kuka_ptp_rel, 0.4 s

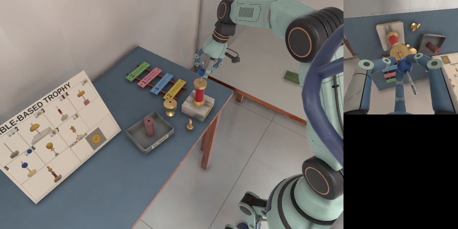R joints 29 21 88 24 63 -96, 486 -185 232, 15 24 -96, 53 80 29, 30, tips 0 -20 145, 22 10 146, -23 10 146. Torso joints 230. Base. Camera 131 526 976, 36 -49 -79, -81 -59 0

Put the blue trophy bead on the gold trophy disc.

PTP_REL {A1 3.27, A2 2.64, A3 4.64, A4 11.47, A5 -3.36, A6 -11.54}
GRIP(15.3)
